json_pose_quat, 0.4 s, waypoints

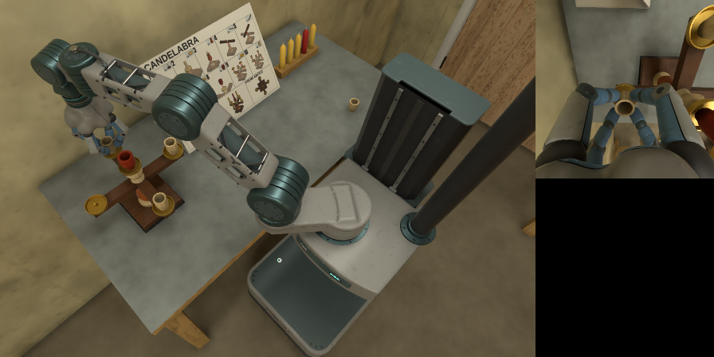R 381 -548 184, 0 0 -100, 68 73 0, 30, tips 0 -25 157, 25 0 157, 0 24 157, -24 0 157. Base. Camera 476 146 938, -37 -36 -86, -72 70 1
{"arm": {"position": [0.381, -0.548, 0.184], "rotation": [0.000, -0.365, -0.931, -0.001], "gripper": 0.030, "thumb": [0.000, -0.025, 0.157], "index": [0.025, 0.000, 0.157], "middle": [0.000, 0.024, 0.157], "ring": [-0.024, 0.000, 0.157]}, "base": [0.000, 0.000, 0.000]}

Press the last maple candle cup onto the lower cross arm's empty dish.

{"arm": {"position": [0.368, -0.540, 0.218], "rotation": [-0.001, -0.366, -0.931, -0.003], "gripper": 0.046, "thumb": [0.000, -0.032, 0.157], "index": [0.034, 0.000, 0.157], "middle": [0.000, 0.033, 0.157], "ring": [-0.032, 0.000, 0.157]}, "base": [0.000, 0.000, -0.001]}
